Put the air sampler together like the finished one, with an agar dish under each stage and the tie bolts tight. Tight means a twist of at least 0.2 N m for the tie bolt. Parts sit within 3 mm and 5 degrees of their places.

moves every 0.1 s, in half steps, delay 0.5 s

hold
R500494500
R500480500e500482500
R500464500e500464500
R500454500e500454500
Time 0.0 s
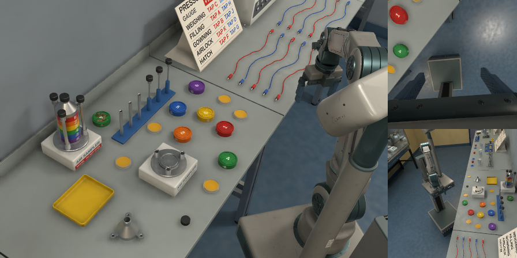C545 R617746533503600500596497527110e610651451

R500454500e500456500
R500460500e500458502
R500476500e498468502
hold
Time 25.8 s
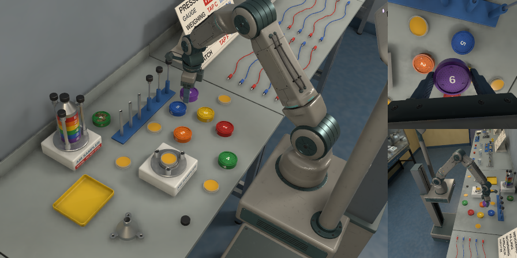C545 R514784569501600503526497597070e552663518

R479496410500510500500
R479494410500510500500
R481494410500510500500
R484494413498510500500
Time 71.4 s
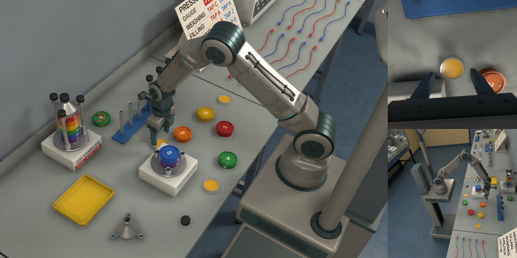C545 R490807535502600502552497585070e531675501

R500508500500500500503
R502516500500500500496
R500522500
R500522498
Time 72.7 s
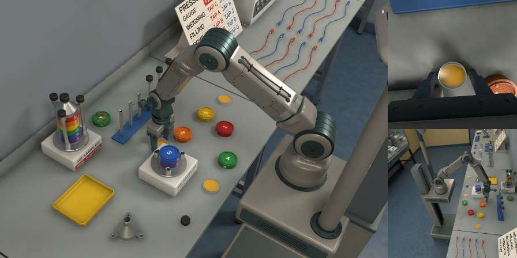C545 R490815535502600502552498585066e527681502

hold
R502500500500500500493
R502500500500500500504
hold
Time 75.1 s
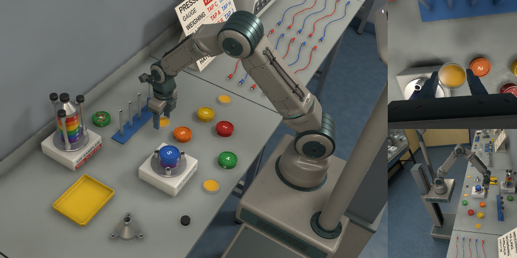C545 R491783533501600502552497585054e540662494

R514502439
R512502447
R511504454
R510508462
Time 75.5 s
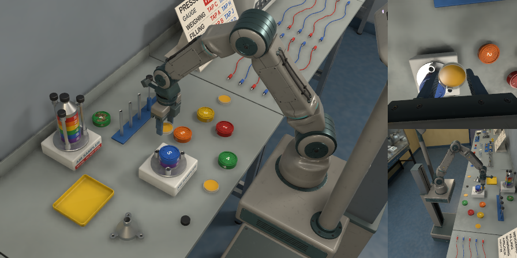C545 R494779519501600503552497585054e546655485

R507512470
R503516483
R501516496
hold
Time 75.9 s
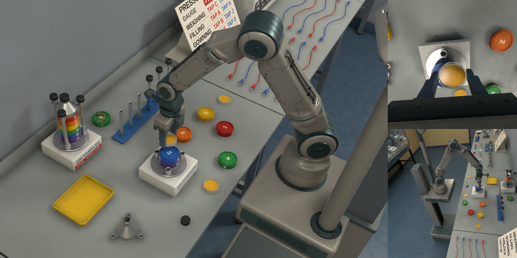C545 R498779506502600502552497585054e550652479

hold
hold
R500504498
R498510498
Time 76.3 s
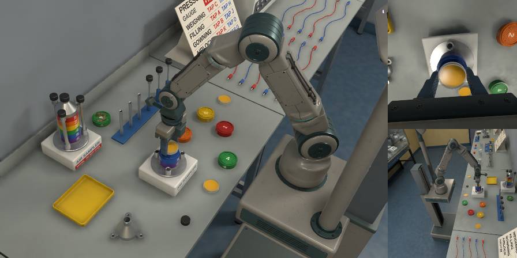C545 R499782501502600502552497585054e549652476

R498512498
R500512500
R500512500
R502510500
hold
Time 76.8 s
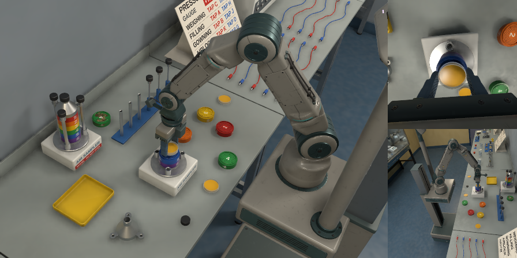C545 R499783501502600502552497585054e549653477

hold
R500502500500500500514
R500502500500500500512
hold
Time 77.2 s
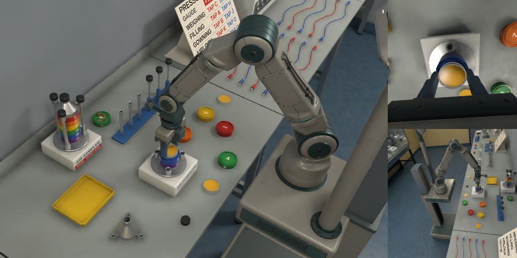C545 R499786501502600502552497585054e547654477

hold
hold
hold
R500496500e497496494
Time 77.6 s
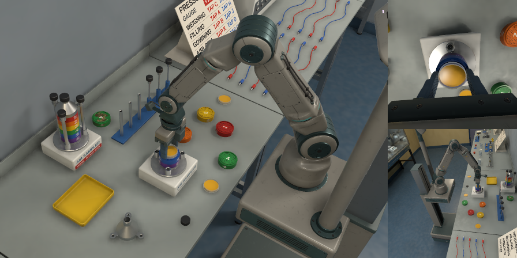C545 R499786501502600502552497585058e546655477

R500482500e497484494
R500468500e498470498
R500464500e498464500
R500472502e498472500
R500488500
hold
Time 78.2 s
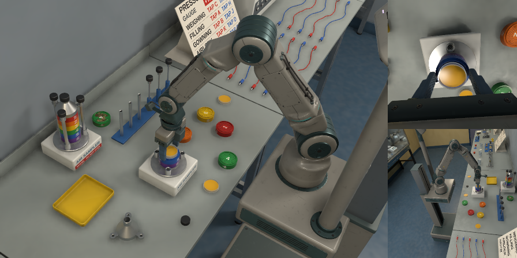C545 R499786501502600502552497585066e546654477

hold
hold
hold
R509496505
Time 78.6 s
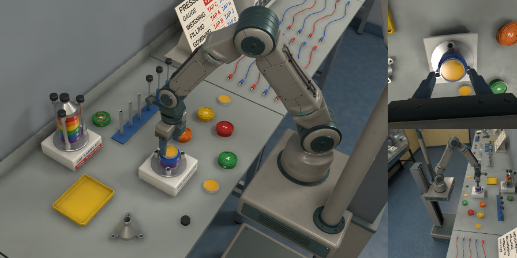C545 R499779501502600502552497585066e546648476

R518494509500500500505
R529492517
R534494523
R543496529
R552498534500500498504
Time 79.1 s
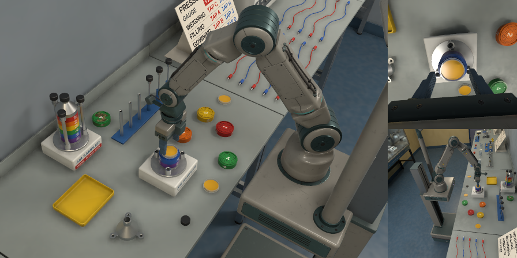C545 R499779501502600502552497585066e546648476

R559502537500498498500
R561506539500496500504
R563512536500494500500
R560518533500490500500
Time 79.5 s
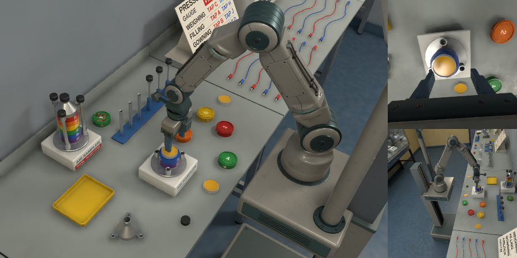C545 R504778504501600502552497585071e549645478

R557524527500486500500
R552526522500482500505
R550528520500480500500
R548530519500480500500
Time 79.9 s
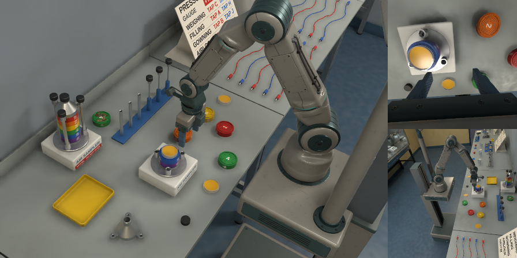C545 R516778512502600502551497586079e554643484

R550532518500480500500
R549532516500482500504
R549538512500484500500
R546544507500486500500
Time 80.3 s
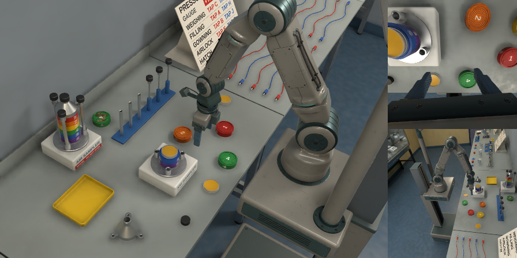C545 R528783517501600502542498591084e557643493

R540546497502490500500
R535546490
R528542487500498500500
R523538490
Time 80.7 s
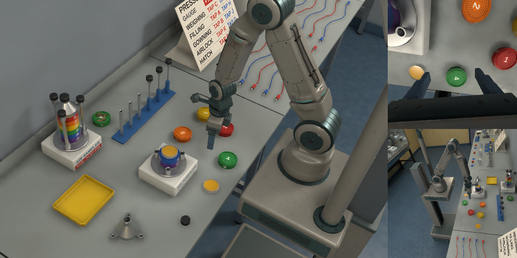C545 R538790521501600502529498596088e558645503

R517532491
R514526490
R511520492
R507514495
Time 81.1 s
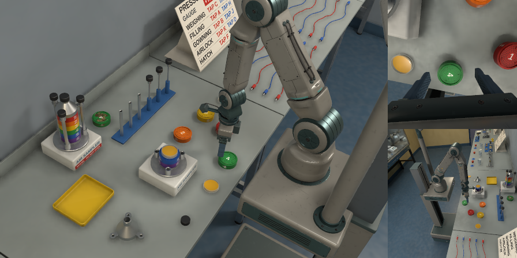C545 R547799521501600503521497598088e555652515

R504508497
hold
hold
hold
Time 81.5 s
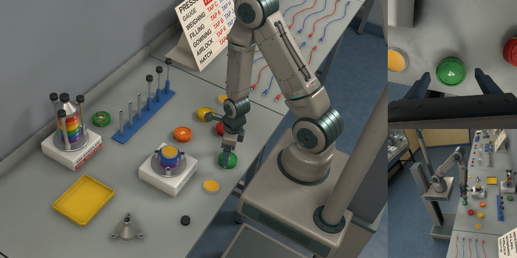C545 R551806518501600503521497598088e552658522

R500508500500500500497
R502516500500500500493
R502524500
R502524500
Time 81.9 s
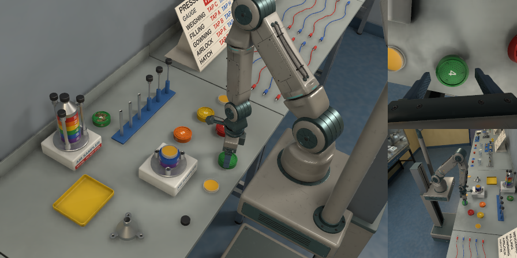C545 R552809518501600503521497598088e551661524

R502522500
R502516500
R500508500
R500502500500500500503
R500500500
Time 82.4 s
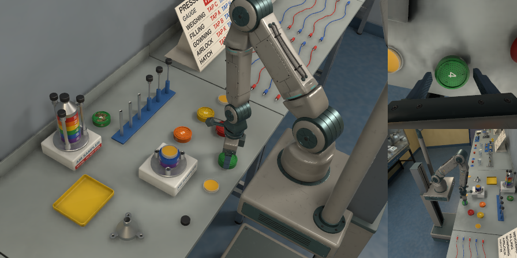C545 R552812518501600503521497598081e550664526

R500500500500500498460
R500500500500500500460
R500500500500500500460
R500500500500500500490
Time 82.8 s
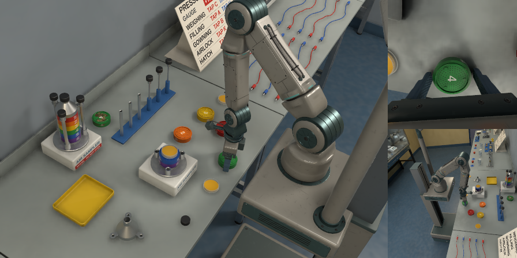C545 R552815518501600503521497598081e548668529

R500500500500500500490
R500500500500500500490
hold
hold
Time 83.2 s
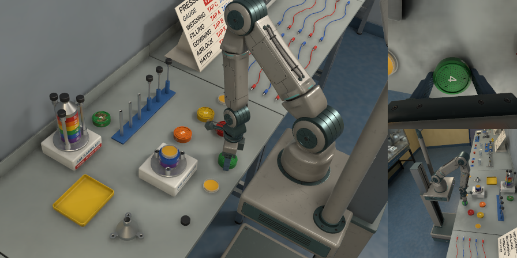C545 R552815518501600503521497598069e548668528

R498494502
R494488503
R492480503
R490472504500502500500
R489460506500504500500
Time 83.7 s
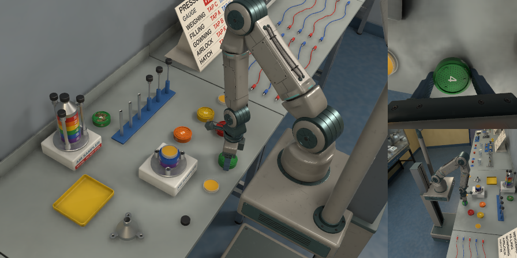C545 R552815518501600502521497598069e548668528

R485450507500504500500
R481440505500506500500
R477434506500510500500
R475430506500510500500
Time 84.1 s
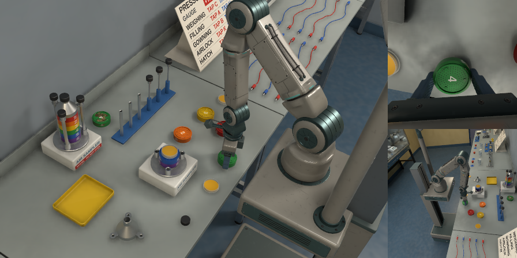C545 R551813518501600502521497598069e549665526

R475430506500510500500
R475430506500510500500
R473432507500512500500
R466438502500514500500
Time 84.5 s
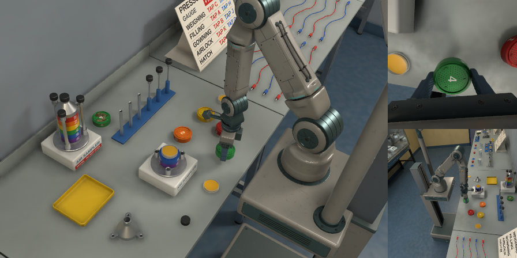C545 R548803519501600503524497597069e554655518

R459448495500516498500
R451466486500518498500
R445484477500520500500
R445496473500522500500
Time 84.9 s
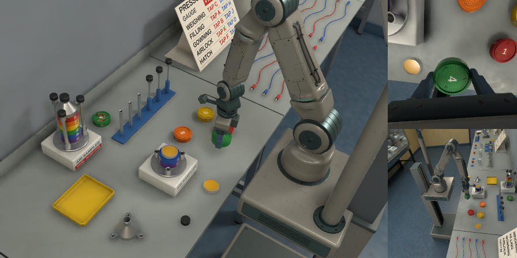C545 R543788521501600502532497595069e561643503

R444500471500522500500e469510469
R446500470500520500500
R446500470500520502500
R446500470500522502500
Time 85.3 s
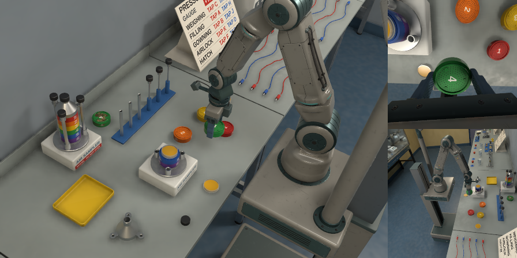C545 R534777520502600502543497590069e564638492

R446500470500522500500
R446500470500520500500
R449500472500518500500
R453500475500518502500
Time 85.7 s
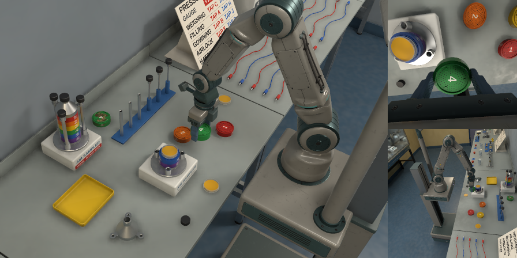C545 R523776514503600502556497582069e558640485

R458502479500516502500
R463504482500514500500
R469510485498512500500
R478516489500510500500
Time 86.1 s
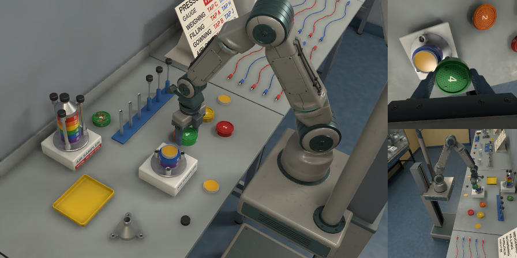C545 R511776508503600502569497572069e553643479

R487518494
R495518495500502500500
R500516498
hold
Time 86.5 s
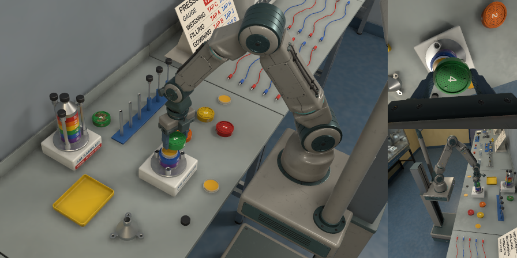C545 R502777503503600502577497564069e548646475

R500502500
hold
hold
R500504500
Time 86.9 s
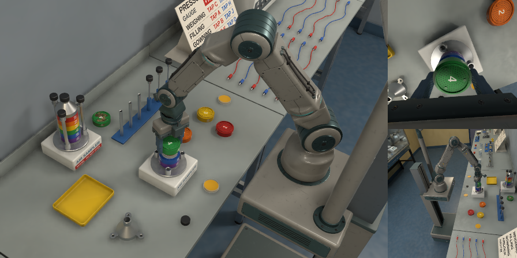C545 R499781501503600501580497560069e544649474

R500508498
R500510498
R500512498
R502514500
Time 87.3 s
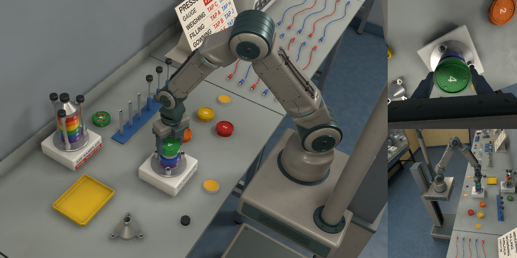C545 R499782501503600501580497560069e543650474

R502514500
R500510502
R500508500
hold
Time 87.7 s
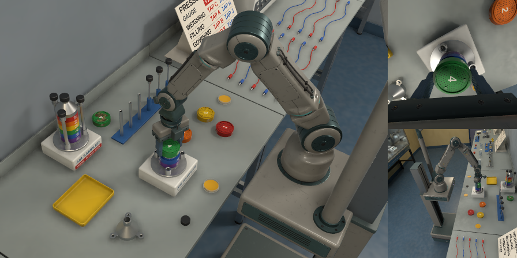C545 R499784501503600501580497560069e542650474

hold
hold
R500500500500500500514
R500500500500500500510
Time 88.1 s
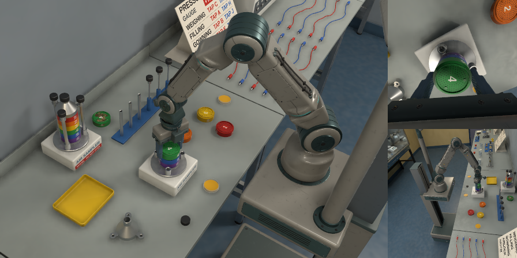C545 R499786501503600501580497560069e541652475

hold
hold
hold
hold
R502492502
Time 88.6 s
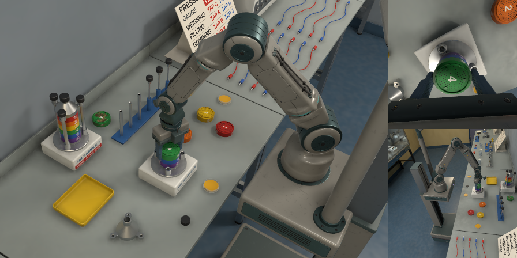C545 R499787501503600501580497560083e540652475

R502480502
R502468500
R506460497500498500500
R521460494500494500500
R537464492500492500503
R551478492500488500500
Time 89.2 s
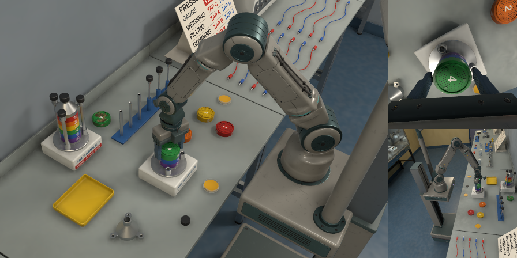C545 R499786501503600501580497560079e541652475

R561492490500484500494
R565500487500482500500
R567504487500482500492
R565510487500484500500
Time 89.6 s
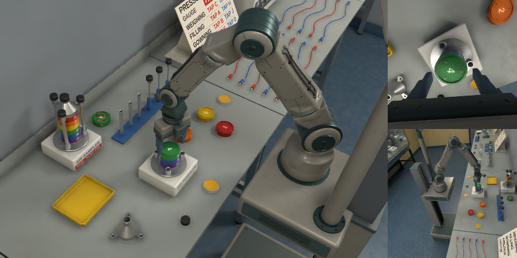C545 R501779500503600501579497561079e547647474

R561518488500484498500
R549534488500482498500
R537550490500482500500
R523562492500484500500
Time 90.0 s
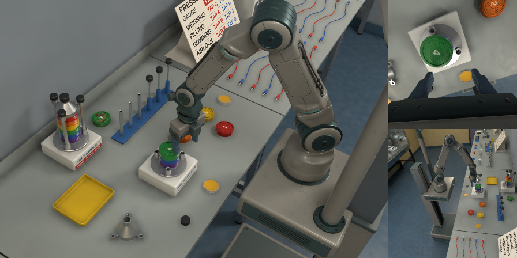C545 R513776498502600501572497570075e556641475

R517566493500486500500
R515564491500490500500
R516558489500492500500
R516552489
